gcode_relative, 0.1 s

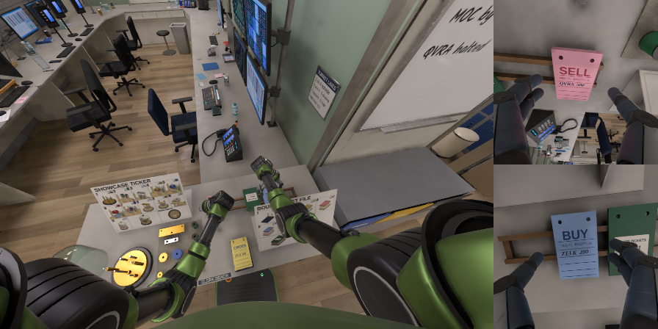R 549 -195 84, -23 -3 -97, -11 99 0, 98, tips 0 -58 145, 12 57 147, -12 57 147. L 472 148 87, 31 4 -95, -12 99 0, 98, tips 0 59 146, 12 -57 147, -12 -57 147. Base. Camera 107 -6 989, 58 -5 -81, -9 -100 0

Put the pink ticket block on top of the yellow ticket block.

T1 G91 G1 X0.0 Y0.0 Z0.0 A0.0 B0.0 C0.0 S98.3
T2 G91 G1 X3.4 Y0.2 Z-5.9 A-0.2 B2.8 C0.0 S98.3
